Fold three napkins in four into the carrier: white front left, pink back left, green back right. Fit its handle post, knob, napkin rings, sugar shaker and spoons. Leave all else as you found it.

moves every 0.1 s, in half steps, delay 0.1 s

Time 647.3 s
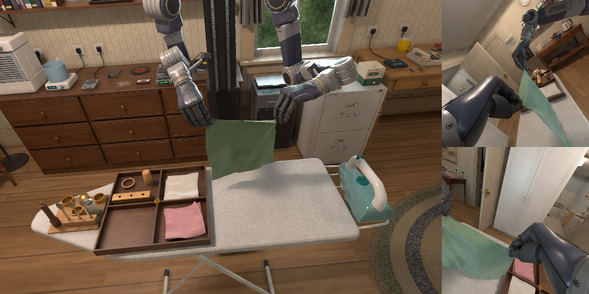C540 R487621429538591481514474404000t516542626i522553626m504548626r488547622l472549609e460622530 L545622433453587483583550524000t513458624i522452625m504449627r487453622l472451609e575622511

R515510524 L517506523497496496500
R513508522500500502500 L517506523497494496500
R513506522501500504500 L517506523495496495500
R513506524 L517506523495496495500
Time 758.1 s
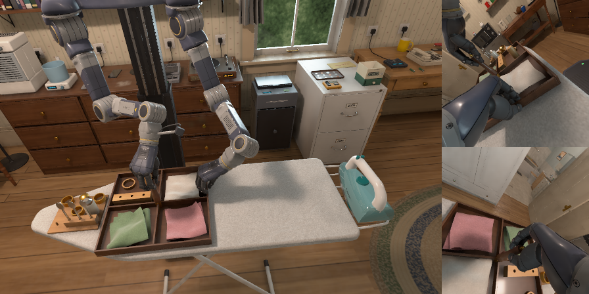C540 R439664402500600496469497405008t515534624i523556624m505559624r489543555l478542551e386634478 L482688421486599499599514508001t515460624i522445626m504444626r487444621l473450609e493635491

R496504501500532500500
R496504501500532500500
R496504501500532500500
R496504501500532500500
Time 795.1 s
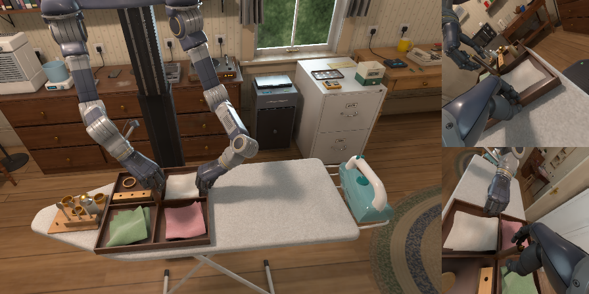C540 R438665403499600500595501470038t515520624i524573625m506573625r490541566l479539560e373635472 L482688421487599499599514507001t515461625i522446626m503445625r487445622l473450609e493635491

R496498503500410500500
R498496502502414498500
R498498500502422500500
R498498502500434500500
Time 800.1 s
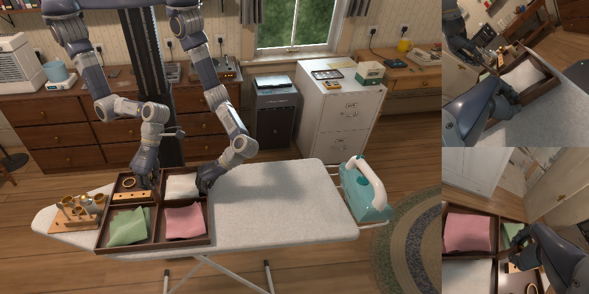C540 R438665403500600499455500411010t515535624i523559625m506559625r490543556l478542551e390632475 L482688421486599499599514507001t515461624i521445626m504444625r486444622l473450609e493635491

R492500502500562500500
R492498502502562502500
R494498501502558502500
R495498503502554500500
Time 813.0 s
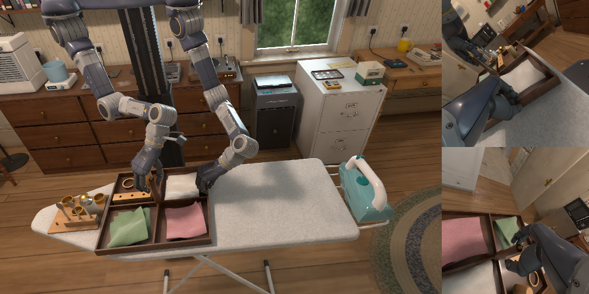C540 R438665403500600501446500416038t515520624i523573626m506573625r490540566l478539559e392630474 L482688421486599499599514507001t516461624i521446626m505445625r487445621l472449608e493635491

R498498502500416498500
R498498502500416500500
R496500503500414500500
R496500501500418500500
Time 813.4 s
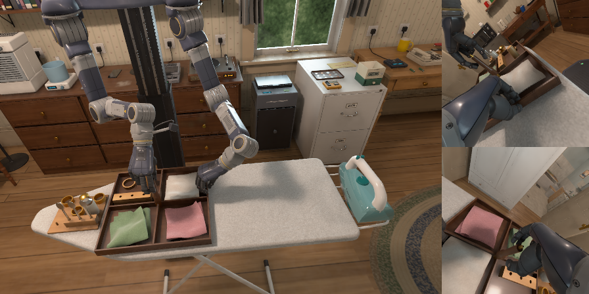C540 R438665403500600501508501400038t515520624i523573626m506573625r490540566l478539559e380637479 L482688421486599499599514507001t516461624i521446626m505445625r487445621l472449608e493635491

R496500501500426498500
R498500500500438498500
R496498503500454500500
R498498502500470500500
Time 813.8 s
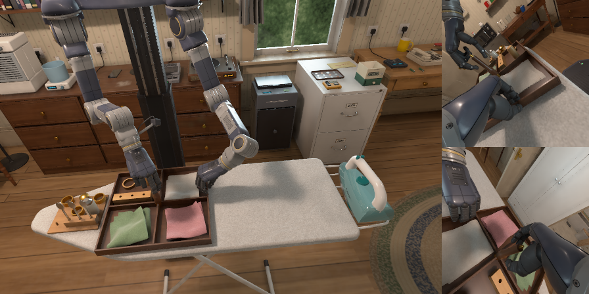C540 R438665403500600501560501420038t515520624i523573626m506573625r490540566l478539559e374638480 L482688421486599499599514507001t516461624i521446626m505445625r487445621l472449608e493635491

hold
hold
hold
Rt500508500i500490499m500492500
Rt500511500i500487499m500489500
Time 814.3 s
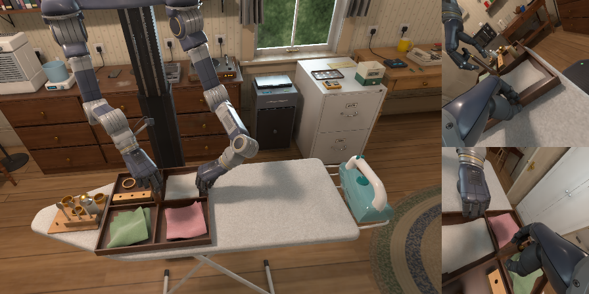C540 R438665403500600501570501428038t515520624i523573626m506573625r490540566l478539559e374638479 L482688421486599499599514507001t516461624i521446626m505445625r487445621l472449608e493635491

Rt500511500i500487499m500489500
Rt500510500i500496500m500493500
Rt500503500i500501500m500495500
Rt500502500i500502500m500501500 Lt501480492r501504498
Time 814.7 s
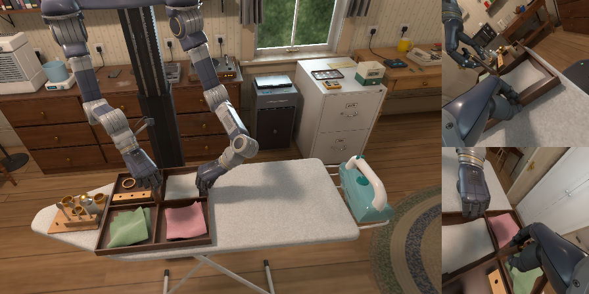C540 R438665403500600501570501428015t515532624i524561625m506562625r490540566l478539559e374637479 L482688421486599499599514507001t516461624i521446626m505445625r487445621l472449608e493635491

Rt500504499i500497500m500497499
Rt502517494i499490497m499491496r500500498l501501498
Rt503528488i498485495m499485493r500500497
Rt503527488l501500497
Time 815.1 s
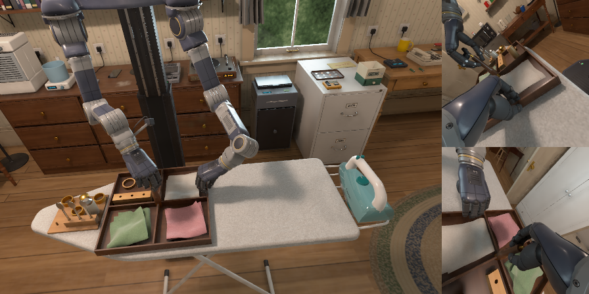C540 R438665403500600501570501428010t515535624i524560625m506560625r490540565l479539558e374638479 L482688421486599499599514507001t516461624i521446626m505445625r487445621l472449608e493635491

Rt502518493i498491497m500490496r500500497l501500497
Rt502517494m500491496r500500497
Rt502516494i498492497l500500498
Rt502515494r500500497l500500498
Ri498493497m500492496l500500498
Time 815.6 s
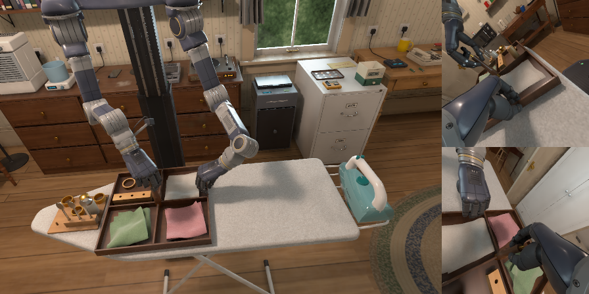C540 R438665403500600501570501428009t515536623i524560625m506560625r490540560l479540554e374638479 L482688421486599499599514507001t516461624i521446626m505445625r487445621l472449608e493635491

R498498500t501514495r500501497l500501498
R498498500500502500500l500501498
R498498500498510498500t502516495i499492498r500501498
R498498500498520498500t502517494r500501498l500501499
R498498500500530500500l500501499
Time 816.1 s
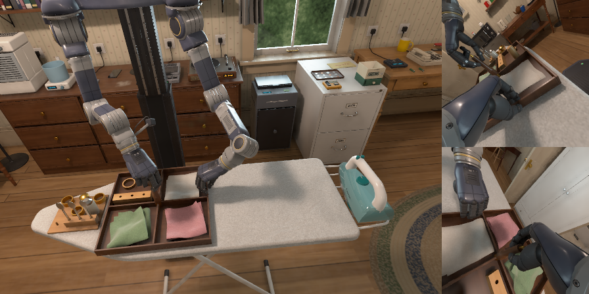C540 R438665403500600500566500425010t515535624i524559625m507560625r490541557l478541552e374638479 L482688421486599499599514507001t516461624i521446626m505445625r487445621l472449608e493635491

R498498500500536500500t503518493i498492497m499491496r499501499
R498498500500542500500t503520492i498492497m499490496r499502499
R496498501500544500500t505522491i498491496m499489495
R496498499500544500500t506519493i498493497m499490496
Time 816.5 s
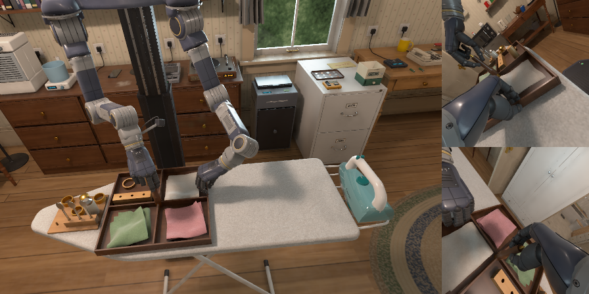C540 R439665403500600500542500409009t512535623i524558625m506560625r490543556l478542551e375638481 L482688421486599499599514507001t516461624i521445626m505445625r487445621l472449608e493635491

R496498499500544500500t507520492i498492497m499489495
R496498501500546500500t507521491i498491497
R496498501500546502500
R496498499500544502500t509520492i497491497
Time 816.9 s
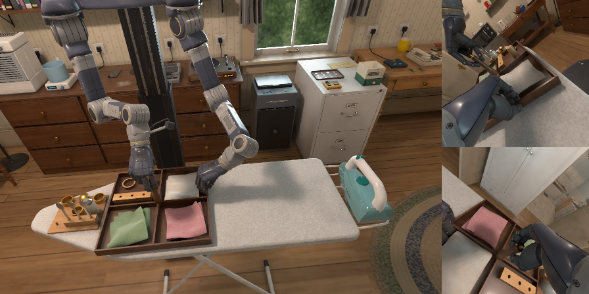C540 R439665403501600500510500400008t511536623i525558624m505559625r490543556l478542551e378637480 L482688421486599499599514507001t516461624i521445626m505445625r487445621l472449608e493635491

R496498499500544500500
R496498501500546500500
R498498500500546500500t511519493m500494497
R500498502500544500500i498489496m501498499 Lt501479492r501503499
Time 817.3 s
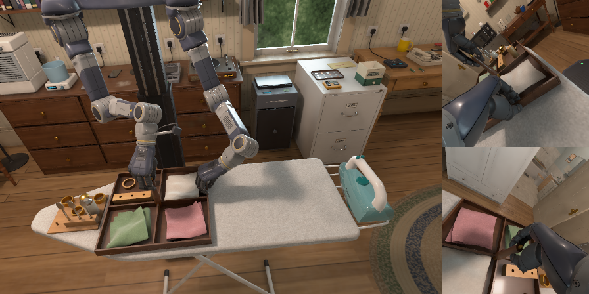C540 R438665403500600500476500403006t511536623i524560625m505555623r490543556l478542551e384635478 L482688421487599499599514507001t516461624i521446626m505445625r487445621l472449608e493635491

R500498502500544500500t511518493
R500498500500544500500m500500501
R500498500500544500500t512517494
R502498500500544500500
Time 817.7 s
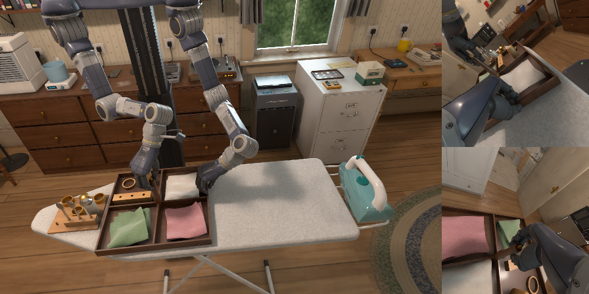C540 R438665403500600500445500416006t511537623i524560625m506555623r490543556l478542551e391631475 L482688421487599499599514507001t515461625i521446626m505445625r488445622l472449608e493635491

R502496500502544500500t512515495i497490496m500497498
R500496500502544500500t513513495m500498498
R502498502500544500500t513512496m500499499
R502496502500544500500t511511496
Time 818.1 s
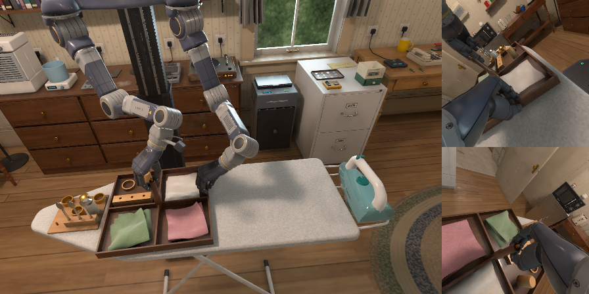C540 R438665403500600500420500439003t514539622i523560625m506552621r490543556l478542551e399625471 L482688420487599499599513507001t515461625i521446626m505445625r488445621l472449608e493635491

R502496500500542500500t502512495i499492497
R500496500500538498500t499512495m500499500
R498498502502532498500t498511496i500495499m500497499
R498498502502524500500
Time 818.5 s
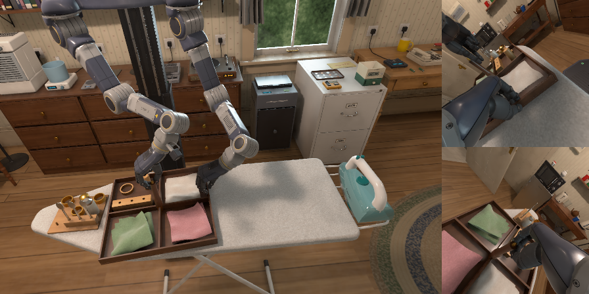C540 R438665403500600499406500466000t517545620i522555623m506552622r490543556l478542551e406618467 L482688420486599499599514508001t516461625i521445626m505445625r488446621l472449608e493635491

R498498502502514500500t500503500i500496500m500500501
Rt499491503i501504501m501506503r500497510l501497509
R496500503500502500500t499495502i500502500m501504502r500497509l501498507
Rr500499505l501499504
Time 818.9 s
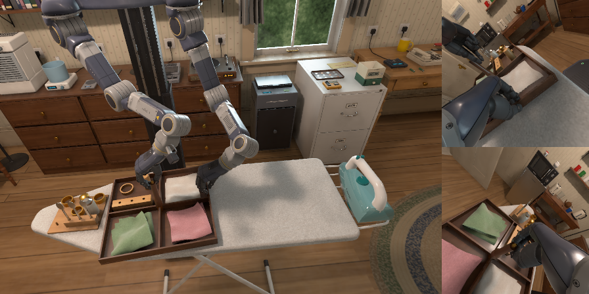C540 R438665403500600500403500475000t516543622i523557625m506555624r490541560l479539555e409614465 L482688421486599499599514508001t516461625i521445626m505445625r488446621l472449608e493635491

Rt500501500i500499500m500499500r500501498l500501498
R494496511t500499501i501501501m500501501r500500498l500500498
R487492525t500490501i501508501m500509501r500500501l500500501
R478492533500498500500t499480502i501516501m500518501 Lt502479491m499504498r500501500
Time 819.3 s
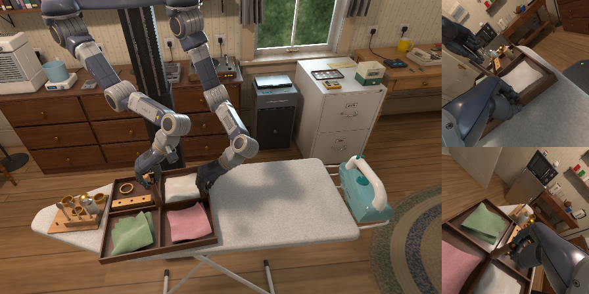C540 R438665404500600500403500475001t516541623i523558625m506556625r490541562l478540556e408614465 L482688421486599499599514507001t516461625i521445626m505445625r488446621l472449608e493635492

R468494535500494500500t500478501i500517500m500519500r500500502
R457496531500490500500r500500502l500500502
R448496525500488500500r500500502
R438498518500488500500r500500502
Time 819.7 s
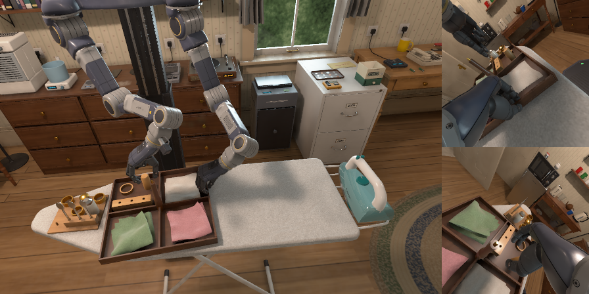C540 R430663411500600500405500470042t515519624i524575625m507576625r490541564l478540558e401624471 L482688421486599499599514507000t516460624i521445626m503445625r488446622l472449608e493635492

R432498516500486500500
R427498510500486500500r500499501
R424498507500486500500
R422498505500488502500
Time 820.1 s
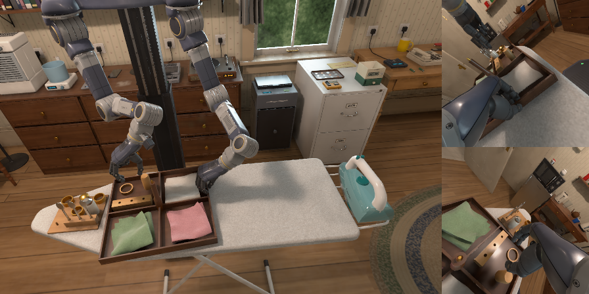C540 R415663413501600500408501460044t515517624i524576625m507577625r490540566l478540559e389633478 L482688421486599499599514507000t516460624i521445626m503445625r488446622l472449608e493635491

R421500501500488502500
R422500499500486500500
R424500499500486500500
R426500498500488500500
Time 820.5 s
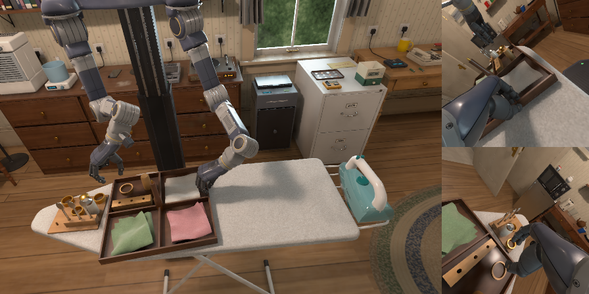C540 R398663413501600500413501451044t515517624i524576625m507577625r490540566l478540559e378638484 L482688421486599499599514507000t516460624i521445626m503445625r488446622l472449608e493635491

R428502498500488500500
R426506496498490500500 Lt501480492
R421512493498490500500
R421518493500490500500
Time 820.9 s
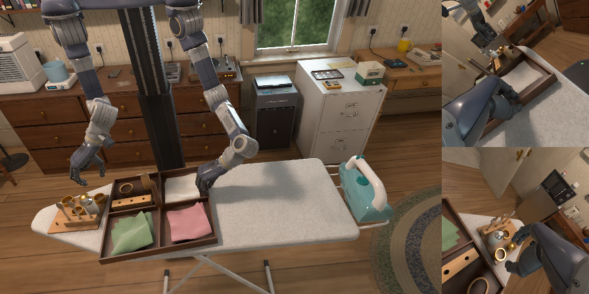C540 R382664411501600500418501443044t515517624i524576625m507577625r490540566l478540559e371641491 L482688421486599499599514507000t516460624i521445626m503445625r488446622l472449608e493635491

R429524494500490500500
R448530496498492500500
R473538499498494502500
R490542502498496502500
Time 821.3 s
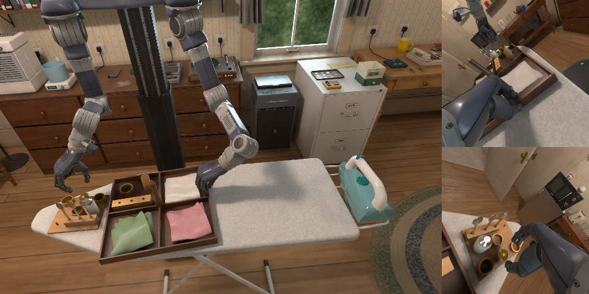C540 R369670410501600500422501438044t515517624i524576625m507577625r490540566l478540559e366642498 L482688421486599499599514507001t516460624i521445626m503445625r488446622l472449608e493635491

R496540503500498500500
R498528502
R498514502
hold
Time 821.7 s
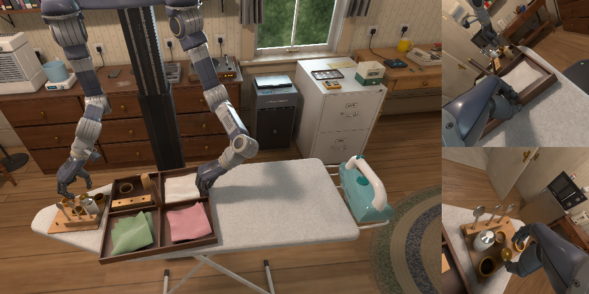C540 R368678410500600501423501437044t515517624i524576625m507577625r490540566l478540559e365642501 L482688421486599499599514507000t516460624i521445626m503445625r488446622l472449608e493635491

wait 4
R500498502 Lt500480492i499515494m501504499r499501500
hold
hold
hold
R500504502
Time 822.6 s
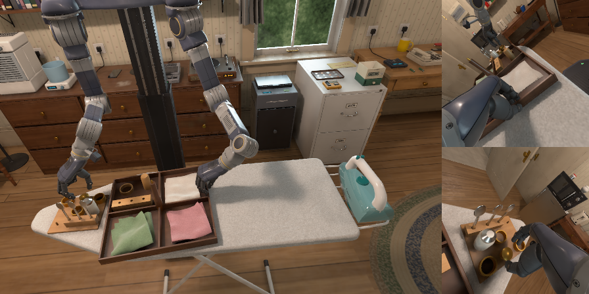C540 R369678410500600500423500437044t515517624i524576625m507577625r490540566l478540559e365642501 L482688421486599499599514507001t516460624i521445626m504445626r487446622l472449608e493635491

R500510502
R498516502
R498518502
R498520502
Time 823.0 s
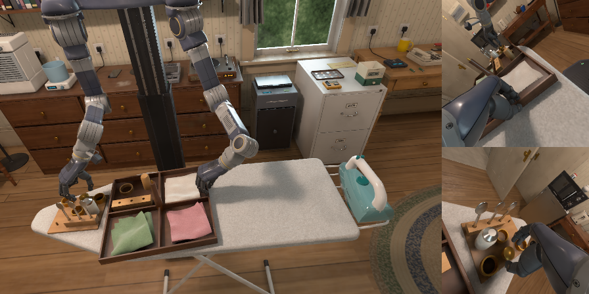C540 R369681410500600501423501437044t515517624i524576625m507577625r490540566l478540559e365642501 L482688421486599499599514507001t516460624i521445626m504445626r487446622l472449608e493635491

R500522502498500500500
R500518502
R498512502
hold
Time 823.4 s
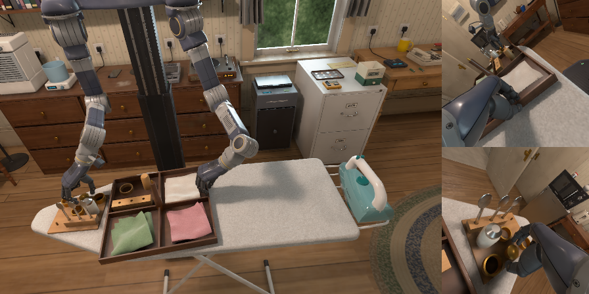C540 R369685410500600500423500436044t515517624i524576625m507577625r490540566l478540559e364642502 L482688421486599499599514507001t516460624i521445626m504445626r487446622l472449608e493635491

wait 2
Rt500509500i500492500m500492500
Rt500504500i500499500m500499500
Rt500512498i499495499m500495499r500501498l501500499 Lt499480492
Rt500504500i500496500m500496500r500501500l501499501
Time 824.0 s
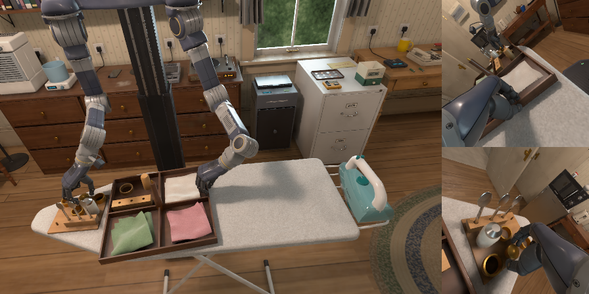C540 R369685410500600500423500437035t515522624i524571625m507572625r490540566l478540559e364642502 L482688421486599499599514507001t516460624i521445626m504445626r487446622l472449608e493635491

Ri500496500m500496500
Rt500498501i500501501m500501501r500500501
Rt501511497i499498499m500497499r500500499l500500499
R500500502t502522493i499493498m499492497r500500497l501500497
